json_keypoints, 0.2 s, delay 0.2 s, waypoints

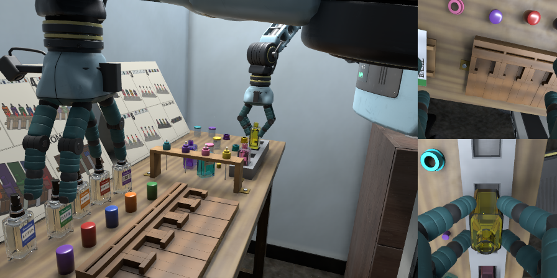R 315 -294 85, 1 1 -100, -98 20 0, 17, tips 19 -17 130, 19 16 130, -19 18 131, -19 -20 130. L 538 284 165, 0 0 -100, 0 -100 0, 112, tips 19 66 131, 19 -66 131, -19 -66 131, -19 66 131. Base. Camera 349 613 301, 11 -96 -27, -99 -13 4
{"right": {"points": [314.9, -294.8, 204.5, 333.5, -297.6, 84.6, 297.5, -290.4, 84.5], "thumb": [19.1, -17.0, 129.6], "index": [18.6, 15.8, 130.1], "middle": [-18.6, 17.8, 130.6], "ring": [-18.6, -20.2, 130.5]}, "left": {"points": [538.5, 283.6, 284.9, 538.3, 217.9, 164.8, 538.3, 349.6, 165.0], "thumb": [18.6, 66.1, 131.0], "index": [18.6, -66.1, 131.0], "middle": [-18.6, -66.1, 131.0], "ring": [-18.6, 66.1, 131.0]}, "base": [0.0, 0.0, 0.000]}

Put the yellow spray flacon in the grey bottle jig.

{"right": {"points": [315.0, -296.6, 188.5, 326.4, -298.1, 68.6, 305.0, -293.9, 68.5], "thumb": [18.1, -5.8, 125.7], "index": [19.6, -3.1, 121.2], "middle": [-18.1, -5.5, 120.2], "ring": [-18.1, 4.1, 120.0]}, "left": {"points": [539.0, 284.0, 284.6, 539.0, 218.3, 164.5, 538.9, 350.0, 164.7]}, "base": [0.0, -0.6, 0.001]}
